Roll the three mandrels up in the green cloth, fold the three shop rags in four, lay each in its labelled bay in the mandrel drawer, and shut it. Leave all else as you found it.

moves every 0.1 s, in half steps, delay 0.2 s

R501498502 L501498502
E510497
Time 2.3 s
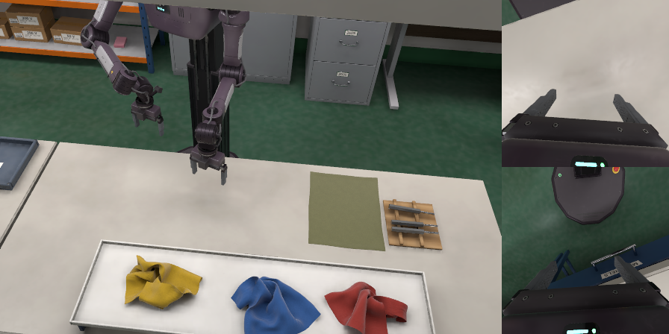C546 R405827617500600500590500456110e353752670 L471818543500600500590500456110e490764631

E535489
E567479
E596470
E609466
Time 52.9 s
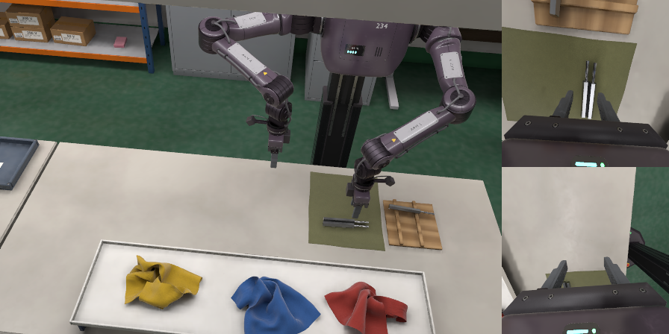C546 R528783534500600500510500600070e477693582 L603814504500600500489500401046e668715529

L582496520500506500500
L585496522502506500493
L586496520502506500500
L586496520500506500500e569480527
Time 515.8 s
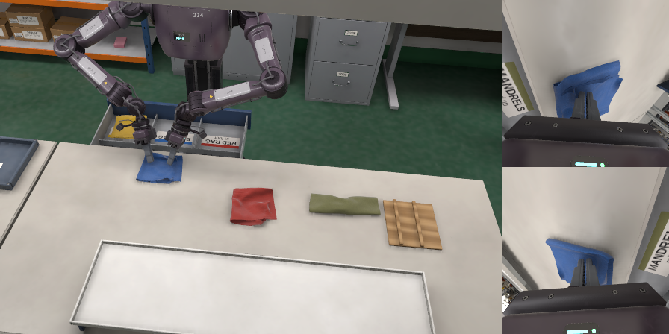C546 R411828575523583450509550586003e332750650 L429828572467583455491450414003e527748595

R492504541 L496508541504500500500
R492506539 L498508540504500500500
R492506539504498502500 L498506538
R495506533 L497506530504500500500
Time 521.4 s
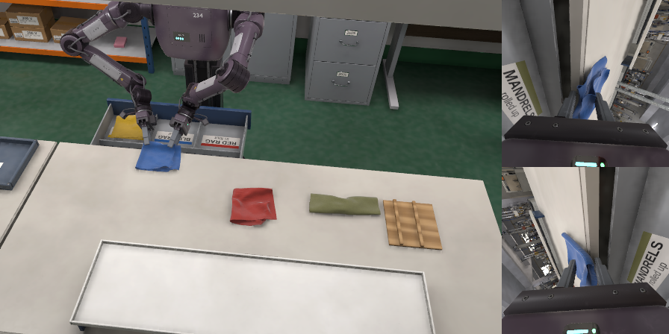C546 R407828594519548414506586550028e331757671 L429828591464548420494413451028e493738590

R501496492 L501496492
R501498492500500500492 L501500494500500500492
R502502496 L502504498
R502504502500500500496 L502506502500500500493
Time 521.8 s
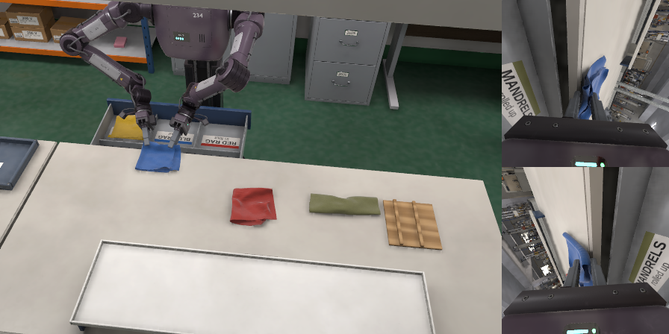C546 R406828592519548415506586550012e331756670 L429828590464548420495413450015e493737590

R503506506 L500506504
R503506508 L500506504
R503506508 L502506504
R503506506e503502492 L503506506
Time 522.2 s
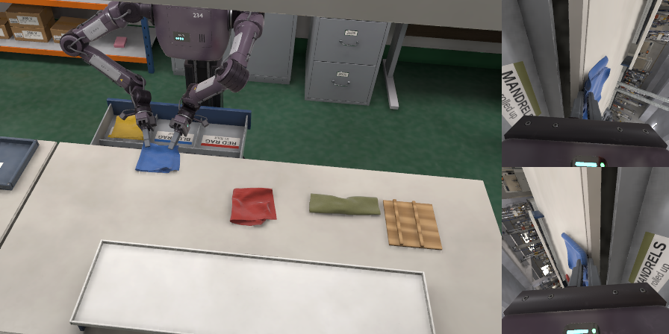C546 R407829593519548415506586550007e332757670 L429829590464548420495413450007e492738591

hold
hold
R502500502
hold
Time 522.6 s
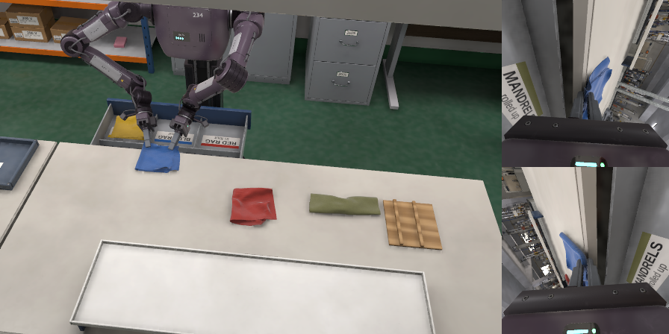C546 R407830594519548415506586550007e332757669 L429830591464548420495413451008e491738591

L502500502
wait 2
R501496506 L503496506502500500500
R501492510502500500500 L505492510504500500500
R502486516506500499500 L506488516506500499500
R504484520508500501500 L504484520508500499500
R504488524512500501500 L504488524512500499500
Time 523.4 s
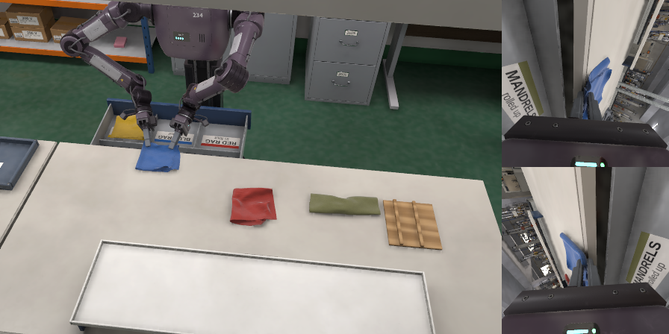C546 R407828595519550416506585552007e331756670 L430828592464550421494415448007e493738590

R503492528516500498500 L505490526514500499500
R501492532518500498500 L505492530518500498500
R501492534520500498500 L505494536520500498500
R503494536520500498500 L505494536520500498500
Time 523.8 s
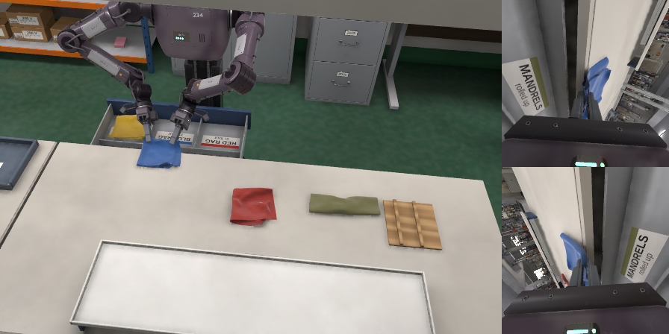C546 R407827600520558421506580560007e328751671 L430826597465558426493420441007e502741590

R505494536520500498500 L505496534520500498500
R506494538520500498500 L505496534520498498500
R503494534518500498500 L503496536518500498500
R505496528516500498500 L503496530514500499500
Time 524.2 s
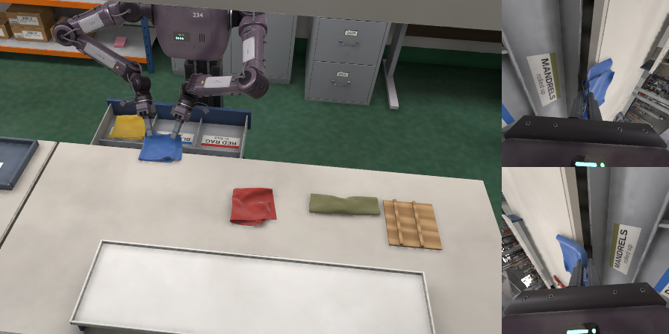C546 R408825609521570432508568573007e326744673 L431825606466571438492432427007e514750593

R504496520512500499500 L502496520510500499500
L503498510
R502498504 L502498504502500502500
hold
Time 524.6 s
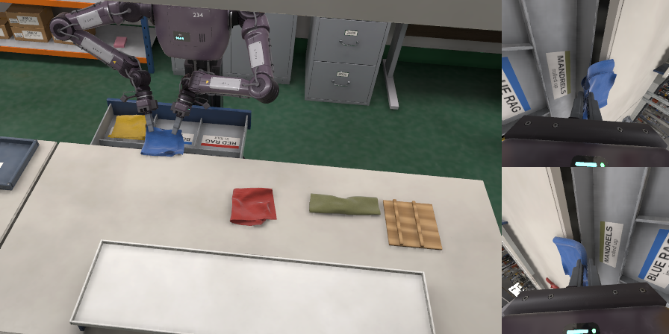C546 R408825613522576438508562578007e324741674 L431825610467576444492438422007e521757598

hold
hold
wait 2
R503502508504500500500 L503502508504500500500
R503508514510500499500 L503506514510500499500
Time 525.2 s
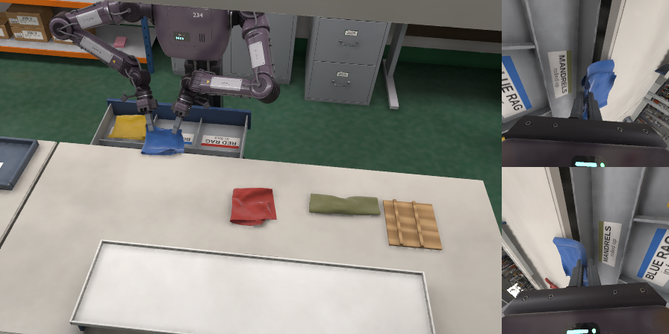C546 R408825613522576438508562578007e324741674 L431825610467576444492439422007e521756598

R504512520516500498500 L504510522514500499500
R503514526520500498500 L505514526518500498500
R503516530520500498500 L503516528520500498500
R505518534520500498500 L503516528520500498500
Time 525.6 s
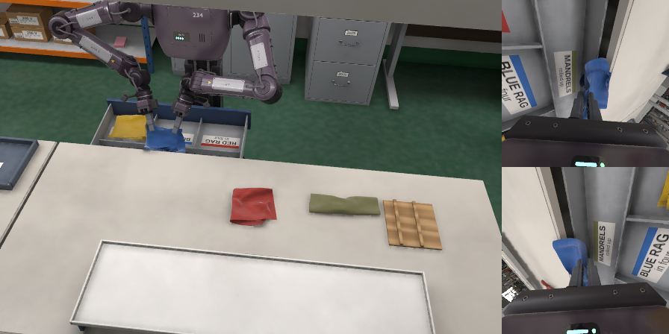C546 R409827616523581446509554584007e324738673 L431827614467581451491445417007e526763604

R503518534520500498500 L505518532520500498500
R503516530520500498500 L507518531518500498500e510536543
R503516530518498500500 L505518530518500498500e504530538
R503518530518498500500 L505518530518500498500
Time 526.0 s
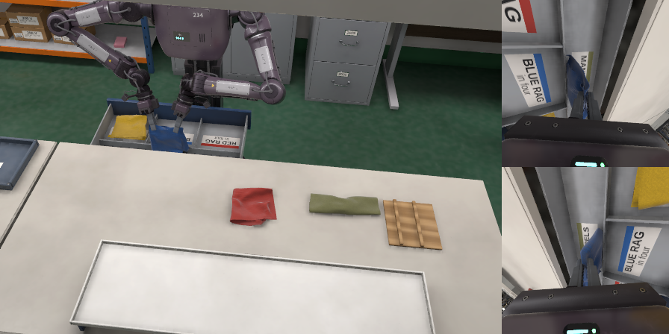C546 R409831624524588460510539592007e323737673 L432831621469588465490461409007e530773615

R505520532518500498500 L505520532516500498500
R505520536516500498500 L505520532516498498500
R505520534516500498500 L505520532516498498500
R505520534516500498500 L505522534516500498500
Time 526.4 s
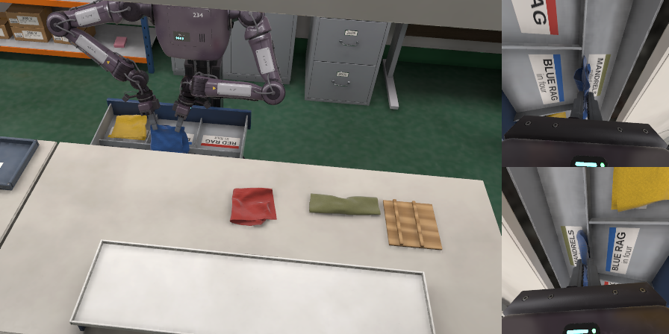C546 R410835629525592470510528595007e324738671 L432835626470592476490472405007e531778622

R503520530516500498500 L503522532514500499500
R503520530514500499500 L505522530514500499500
R505518526510500499500 L505518528510500499500
R505518526508500499500 L505516526508500499500
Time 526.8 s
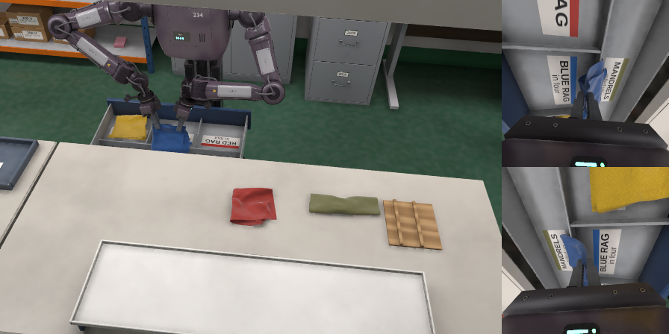C546 R410840636526595481510516598007e324741670 L433840633471595487490483402007e530781626

R505520526508500499500 L504518524508500499500
R503520526508500499500 L504520524508500499500
R503518526508500499500 L502520524506500499500
R503516526506500499500 L502518524506500499500
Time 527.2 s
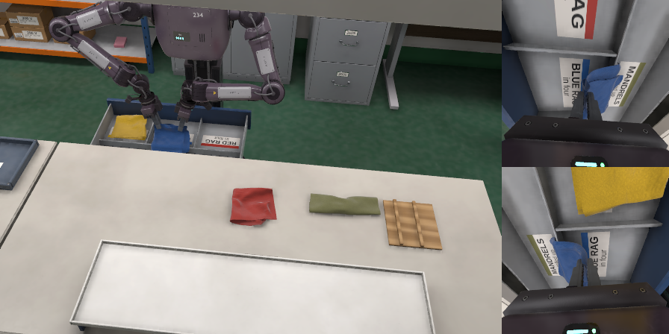C546 R411845641527596488510510599007e325743670 L433844638472596493490490401007e531781628

R503518526506500499500 L502518524508500499500
R503520526508500499500 L505518526508500501500
R504520524508498501500 L505520526506500501500e502498496
R506518522506500501500 L504520522506500499500
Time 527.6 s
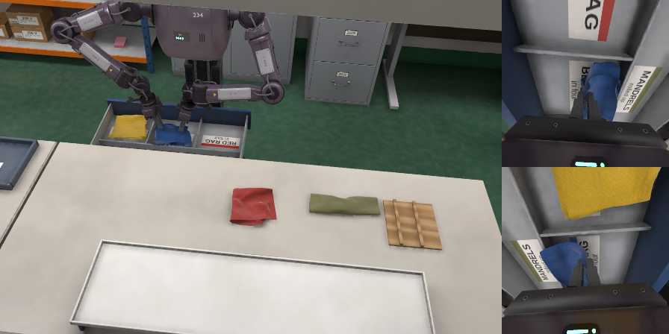C546 R411849648528596494511503599007e326745670 L434849644472596499490496401007e531782629

R504518524506500499500 L504518522508500499500
R504516524506500499500 L502516524508500499500
R504512522506500499500e503506492 L502514522506500499500
R504510516504500500500 L502510518
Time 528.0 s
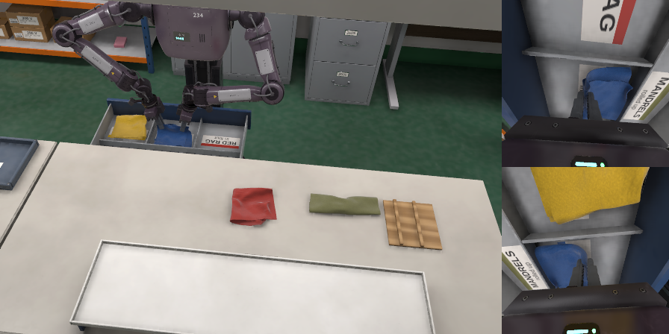C546 R412854652528596499510499599007e327748670 L434854649473596504490502400007e530782629

R501506506502500500500
L502502502
hold
hold
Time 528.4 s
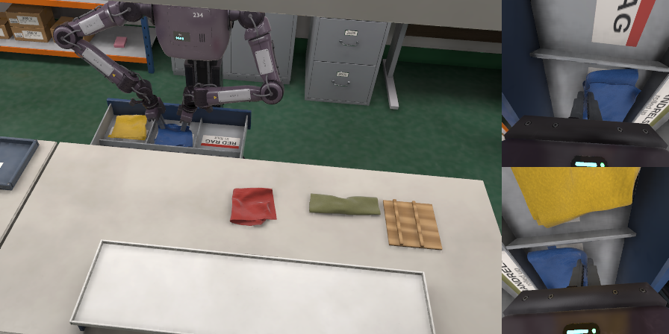C546 R412855654528596501510496599007e327749669 L434855651473596505490503401007e530783630

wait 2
R503500506 L503500506
R503500510 L503500510
R504502516 L504500516
R502502520 L502500520
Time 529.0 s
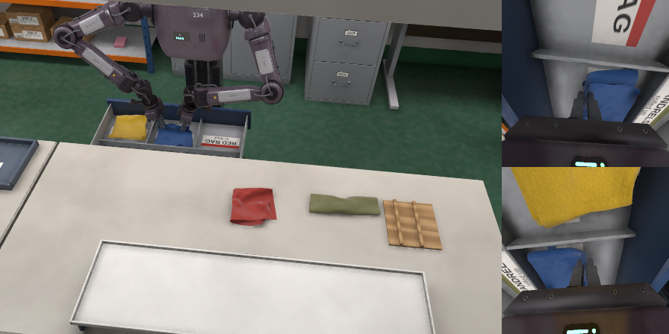C546 R412855655528596501510496599007e327749669 L434855652473596505490503401007e531783630

R500502522 L502502522
R502502522 L504502522
R502502518 L504502520
R503500512500500500504 L503502514502500500504
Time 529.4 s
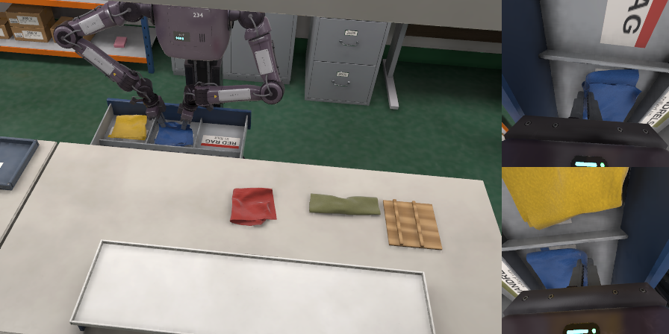C546 R412856659528596501510496599007e327748671 L435856656473596505490503401007e531783631

R503500508
hold
hold
R500498502500500500505 L502500502498500500509
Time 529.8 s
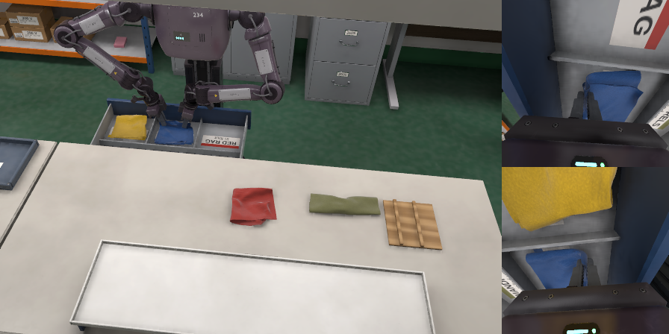C546 R413856661528596501510496599011e327748671 L435856658473596506490504401007e531783631

R500498504 L502500504
R503500506500500500505 L501498506500500500504
R503500508 L501498508
R503500508500500500505 L503498508500500502505
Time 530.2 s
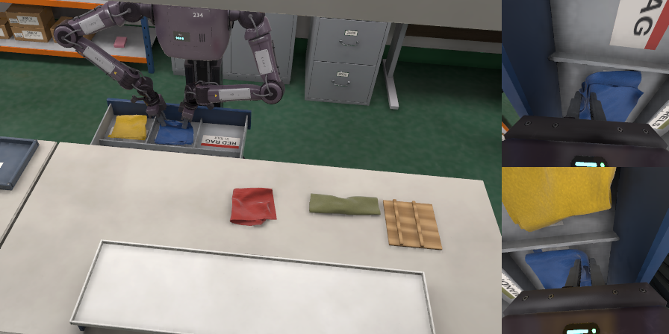C546 R413856661528596501510496599021e327748672 L435856658474596506490503401020e531783631

R503498506 L503500508
R503498506498500502505 L503500506500500500505
R503498506 L503500506
R503500508500500500500 L503500506
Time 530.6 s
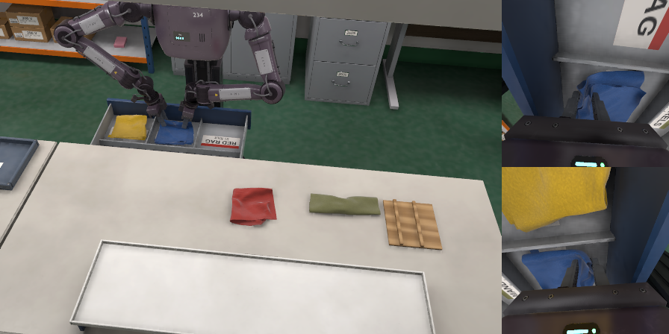C546 R413856662528596501510496599030e327748672 L435856660473596506490503401030e531783631

L503500506
R501500506 L503498506
hold
hold
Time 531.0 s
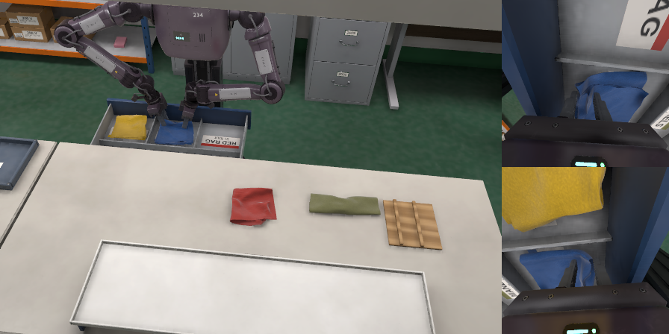C546 R413856664528596501510496599031e327748672 L435856661473596506490503401030e531783631

L502500502
hold
hold
hold
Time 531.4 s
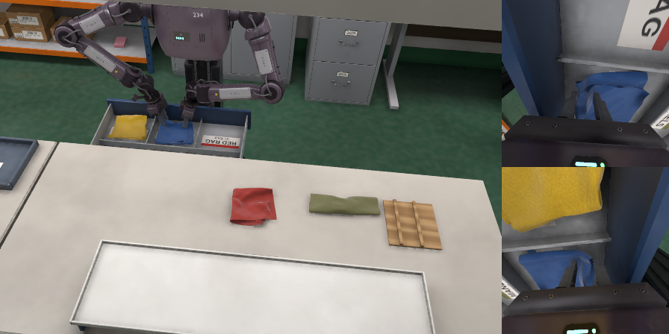C546 R413856664528596501510496599031e327748673 L436856661473596506490504401030e531783631

hold
R502490502 L500490500
R502480500 L500482500
R502472500502500500500 L502472500
R500466498 L502466498502500500500
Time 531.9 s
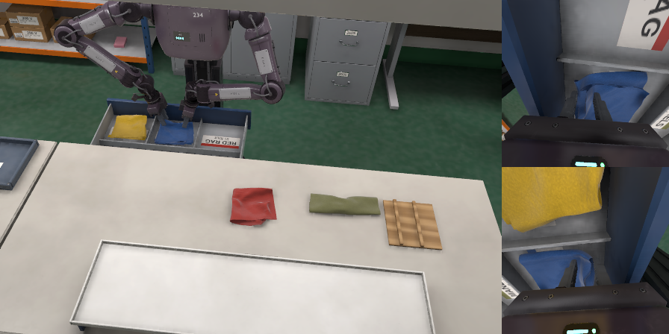C546 R413855664528596501510496599031e327747673 L435855661473596506490504401030e531783632

R499464494 L502466496e497506514
R503464488502500500495 L501466488502500500496
R505464469500500500500 L503466470500500500500
R507464451496500500490 L505466451496500500491
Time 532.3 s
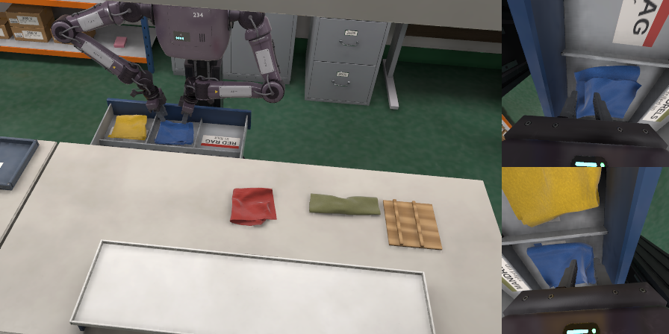C546 R413847663528596502510495599031e325743673 L435848660473596507490505401030e531785635

R506466439496500500500 L506468441
R508470433496500500496 L506470437496500500487e488496479
R510470433496500500500 L508470433494500501500e487484453
R510468433494500503496 L507468431494500501496e491470431
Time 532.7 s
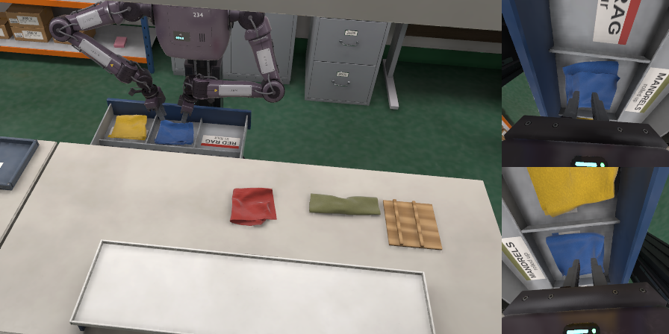C546 R413840651528596500510497599017e325743669 L436840648473596506490503401016e530785634

R512464433490500503500 L514462432490500501500e497456424
R514458434486500501497 L520454434484500500497e505446423
R518452434480500502500 L522450434480500500500e509436423
R519450432478500502500 L520448434478500502500e511424423
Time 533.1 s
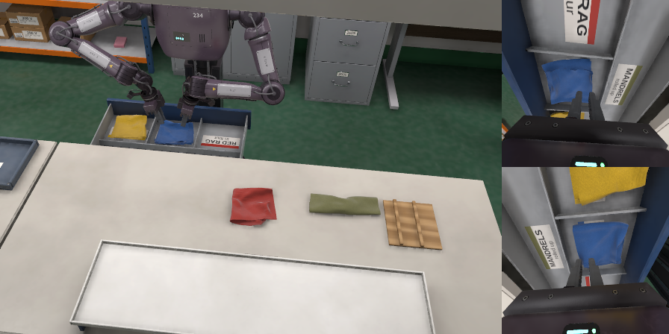C546 R416831634527596492510505599009e327745662 L439831631472596497490494401009e530776618

R521450430478500502500 L518446432478500502500e511416425
R521448432478500502500 L516446432480500502500e508412433
R515458446482500504500 L515458444484500502500e507426451
R508470463486500503503 L510470461488500501503e507446469
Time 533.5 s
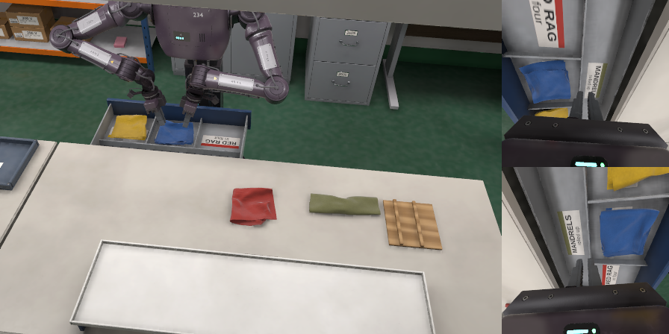C546 R420821620526594478510519598009e329747655 L442821618471594483490480403009e532758602

R506484483492500501503 L506484481492500501503e505470485
R504494498498500500503 L504494498498502500503
R500498504500500500503 L500498502500500500503
R500498502500500500495 L500498500500500500495
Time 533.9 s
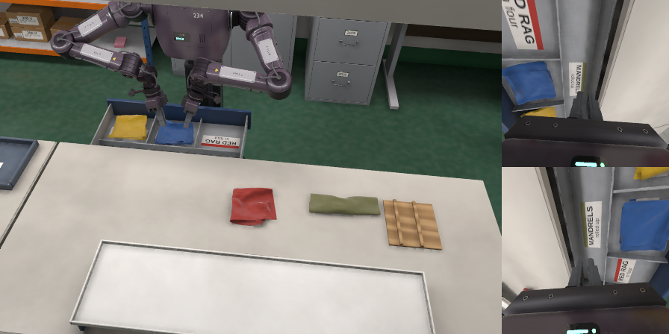C546 R421816613525592471510528596012e330749651 L444815610470592476490472404010e533750598

hold
hold
R502500502
hold
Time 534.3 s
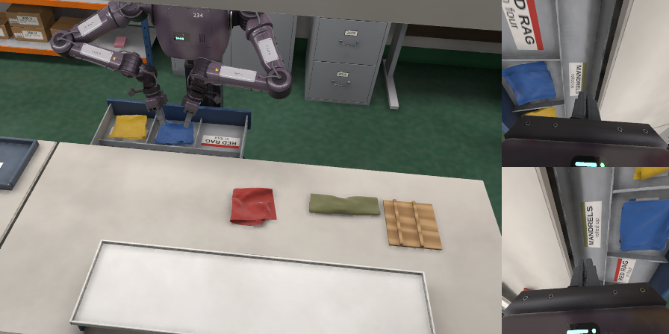C546 R421816613525592471510527596004e330748651 L444815610470592477490473404004e533750598

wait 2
B500507500
B500519500
B500533500
B500544500
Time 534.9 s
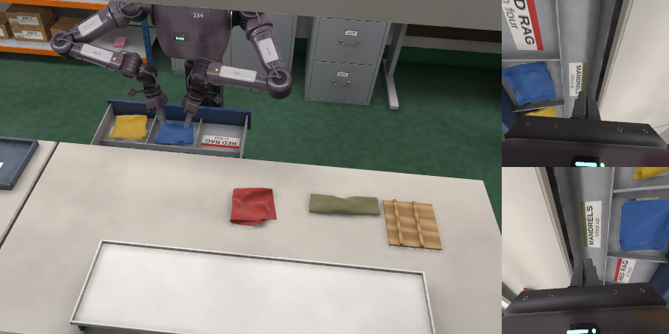C546 R422816613526592471510527596004e334748651 L445815610470593476490472404004e537750598

B499553499
B499558499
B500560499
B500558500
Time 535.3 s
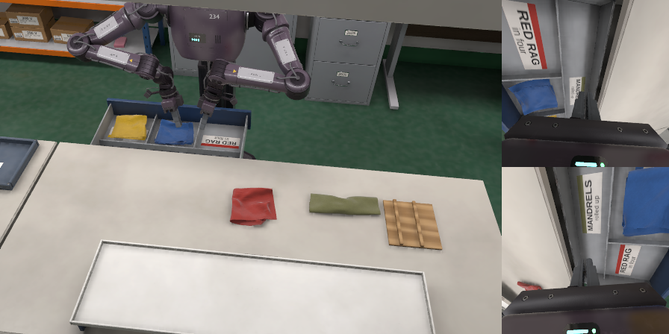C546 R444816611525592471510527596004e356749649 L467815608470592477490473404004e559750596

B499552500
B500544500
B500534499
B500522499
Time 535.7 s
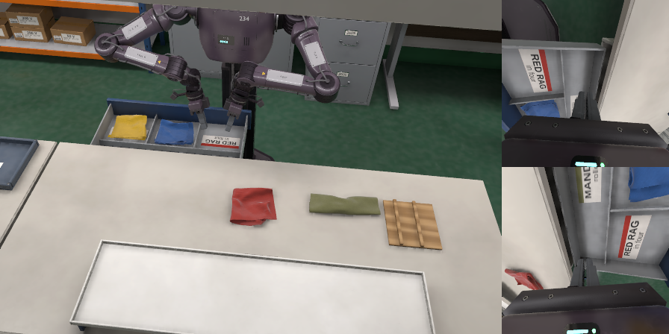C546 R468816609525592471510527596004e379748647 L491815606470592477490473404004e582750593

L494500503 B500509500
hold
hold
R509496485498500500500 L507496485498500500500e516480496 B500501500
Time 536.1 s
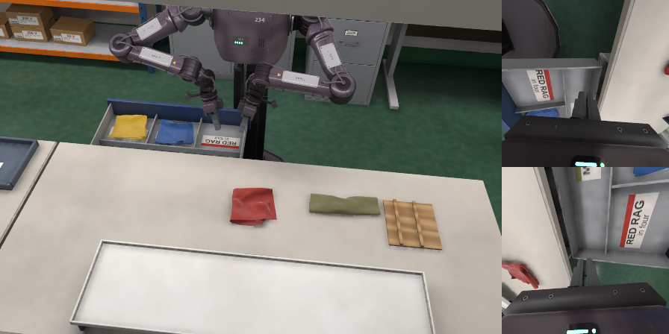C546 R476816608525592471510527596004e385748647 L499815605470592477490472404004e587750593

R522490464496500500500 L518492464496500500500e529460493
R534484438494500503500 L530486439494500501500e543460504
R538482422492500503500 L535484424492500501500e556468514
R536482414490500501500 L530484419490500501500e557482522
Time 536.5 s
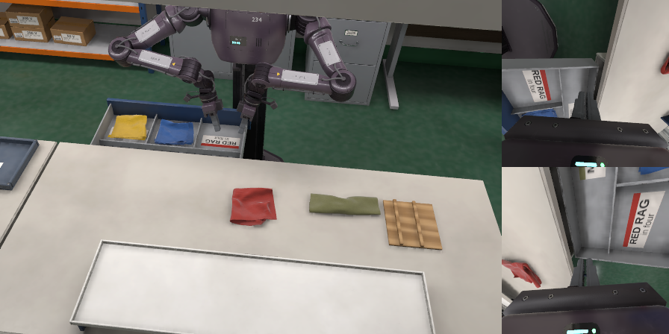C546 R478815603525592469510529595004e390751640 L501814599470592475490471405004e593744592

R534482414490500501500 L528484419490500501500e551488523
R534482416490500501500 L530484419490500501500e544482522
R534486418490500501500 L532484418490500501500
R532488418492500501500 L530488419492498501500
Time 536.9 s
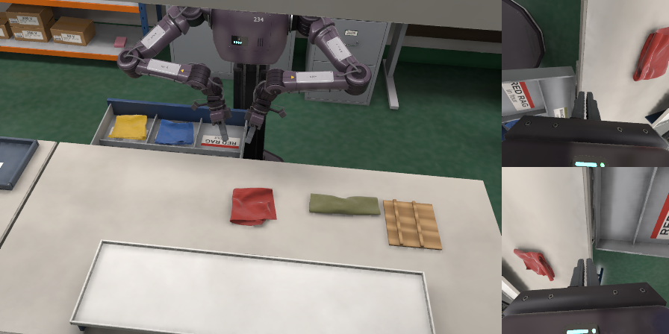C546 R487811583524590463510536593004e399754627 L508811581470590468490464407004e604740597

R528490419492500501500 L528494421494498501500
R522496419492498499500 L522498423494500501500
R520502422494498499500 L518504424494500501500
R516506422496500500500 L512506422494498501500
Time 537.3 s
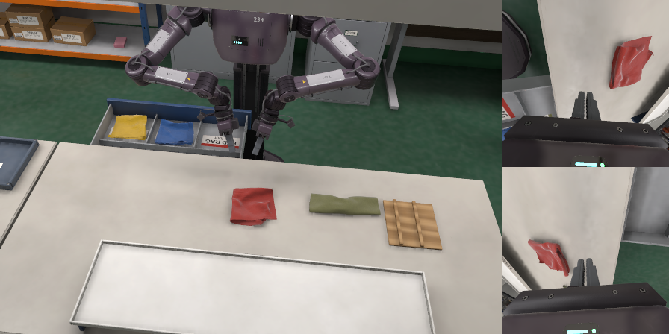C546 R494809562524587458509541591004e407755619 L515809560469588463491459409004e609737600

R516508422496500500500 L512506422e491496489
R514508422494498501500 L512504424496500500500e487494487
R514506420494498501500 L512504424494500501500e485498487
R513508426494500501500 L511508431494498501500
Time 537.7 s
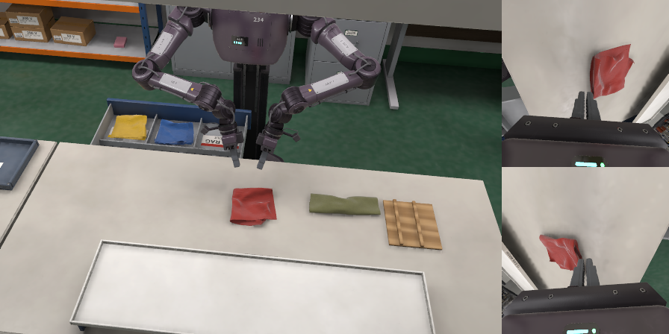C546 R497811546524587456508543590004e415755612 L517811545469587461491456411004e608736598

R512512435 L510512437
R507518445496500498500 L509516447
R502520458 L504520459
R497520474 L502518476498500500500
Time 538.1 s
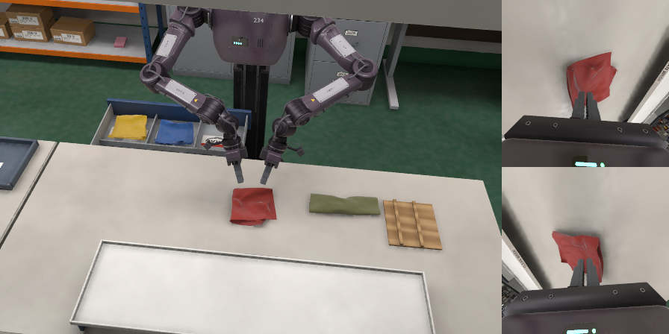C546 R501814530524585453507546588004e423754607 L520814529469585458492454412004e604737596

R499514488 L501514488
R500508498 L502508496
hold
hold
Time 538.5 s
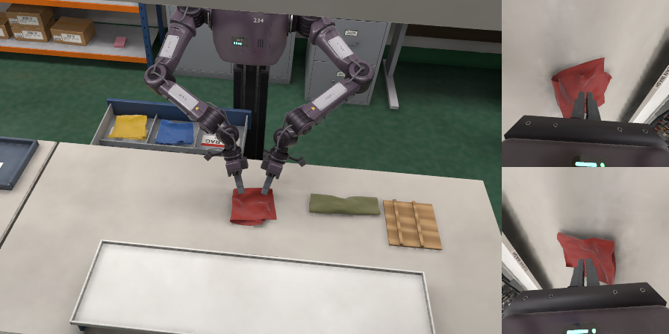C546 R501818524524585453508547588004e425754606 L521818524469585458492453412004e602739595

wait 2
R498498502
R496496502 L498496502
R494496503 L496496502
hold
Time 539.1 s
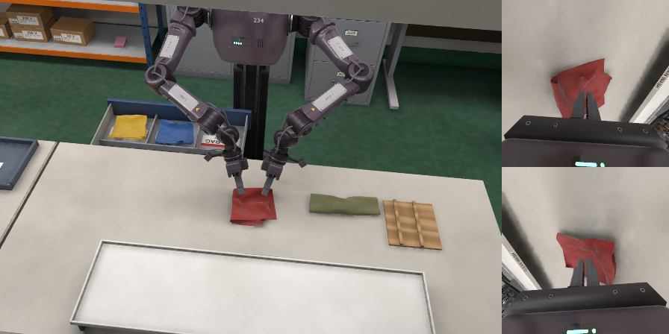C546 R501818524524585453508547588004e425754606 L521818523469585457492453412004e602739595

hold
hold
R498502500 L502500498506498499505
R498506496 L505502493512494499513
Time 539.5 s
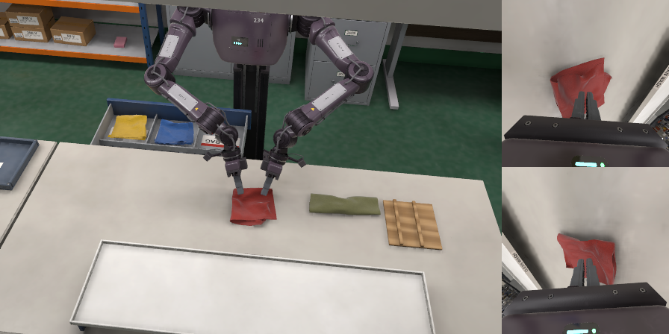C546 R500818524524585453508547588004e425754607 L520818523469585457492453412004e602739595

R495512492 L509502485520492496500
R495516492 L510502481526492495521
R496516498 L510500479528490495500
R498512502 L512500481530490495517
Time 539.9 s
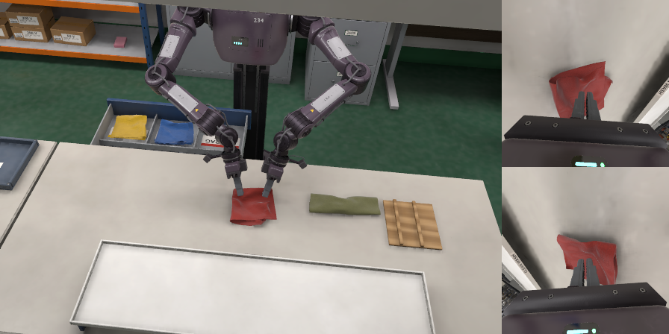C546 R500821523524585453508547588004e426754606 L522818520473591468496466406016e595738591

R498510504 L512502483530490495500
R500512504e508496495 L511504485528490495500
R500510504 L509512489522492496500
R500506504 L507520491516494496500
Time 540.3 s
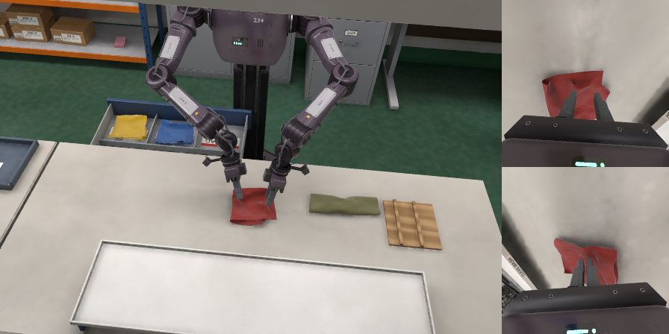C546 R499823523524585453508547588004e426755607 L525819516477596485502485401033e580735585

R498508504 L508524495514494499500
R498506504 L506524499512496499500e391502497
R498506504 L504520500e406504503
R498508504 L502512500500498498500
